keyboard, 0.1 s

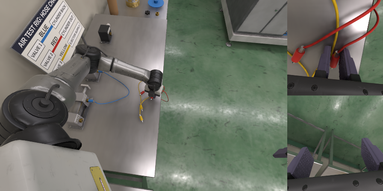R 477 484 -20, 0 100 0, 53 0 -85, 94. L 58 753 376, 0 100 0, 92 0 -38, 20. Base. Head 58 64. Camera 769, 0 90 44, 100 0 0

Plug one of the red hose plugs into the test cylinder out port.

L> z11
